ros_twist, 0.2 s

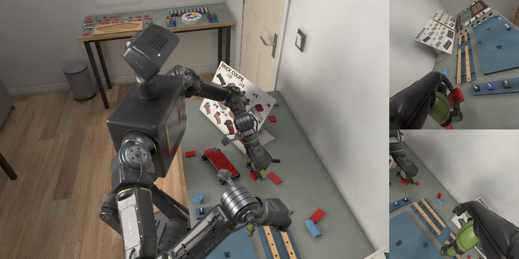R 447 -267 324, 0 1 -100, 77 64 0, 84, tips 15 -3 124, 24 96 126, 6 97 126, -10 40 66, -22 39 59. L 397 50 133, 1 -1 -100, -75 67 -2, 16, tips 17 -25 107, 17 -67 108, 6 -45 63, -10 -43 56, -22 -41 51. Base. Camera 405 -706 1061, -23 70 -68, 96 26 -5

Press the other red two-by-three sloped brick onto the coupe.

right_twist: {linear: {x: 0.003, y: 0.002, z: 0.000}, angular: {x: 0.00, y: 0.00, z: 0.00}}
right_gripper: {position: 0.085}
right_thumb: {thumb_x: 0.000, thumb_y: 0.000, thumb_z: 0.000}
right_index: {index_x: 0.000, index_y: 0.000, index_z: 0.000}
right_middle: {middle_x: 0.000, middle_y: 0.000, middle_z: 0.000}
right_ring: {ring_x: 0.000, ring_y: 0.000, ring_z: 0.000}
right_little: {little_x: 0.000, little_y: 0.000, little_z: 0.000}
left_twist: {linear: {x: 0.002, y: 0.001, z: -0.001}, angular: {x: 0.00, y: 0.01, z: 0.00}}
left_gripper: {position: 0.001}
left_thumb: {thumb_x: 0.000, thumb_y: 0.000, thumb_z: 0.000}
left_index: {index_x: 0.000, index_y: 0.000, index_z: 0.000}
left_middle: {middle_x: 0.000, middle_y: 0.000, middle_z: 0.000}
left_ring: {ring_x: 0.000, ring_y: 0.000, ring_z: 0.000}
left_little: {little_x: 0.000, little_y: 0.000, little_z: 0.000}
cmd_vel: {linear: {x: -0.111, y: -0.026}, angular: {z: 0.28}}
